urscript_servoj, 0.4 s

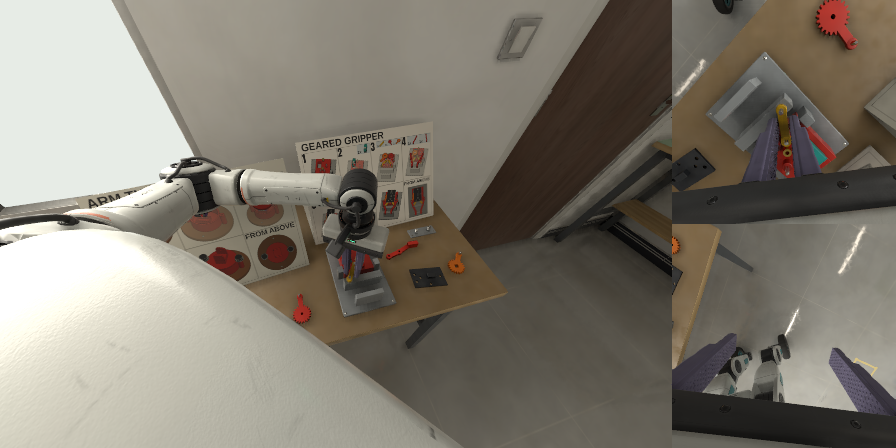R joints 97 72 -70 126 -71 110 -97, 327 -301 297, 0 0 -100, -42 -91 0, 128. L joints 58 43 -72 113 -113 94 78, 400 169 61, 0 -1 -100, -23 97 -1, 16. Torso joints 402. Base. Head 34 49. Camera 135 43 568, 55 37 -75, 55 -83 0
servoj([1.6984, 1.2511, -1.2240, 2.2051, -1.2479, 1.9159, -1.6856]) # right
rq_move(0) # right
servoj([1.0166, 0.7447, -1.2584, 1.9645, -1.9657, 1.6345, 1.3685]) # left
rq_move(223) # left
set_torso([0.402])
set_base([0.000, 0.000, 0.0000])
set_head([0.5859, 0.8483])

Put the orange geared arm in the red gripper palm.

servoj([1.6988, 1.2508, -1.2237, 2.2057, -1.2474, 1.9162, -1.6847]) # right
servoj([1.0753, 0.8606, -1.1737, 2.1098, -1.8385, 1.7226, 1.3905]) # left
rq_move(165) # left
set_base([0.000, 0.000, -0.0002])
set_head([0.5842, 0.8479])
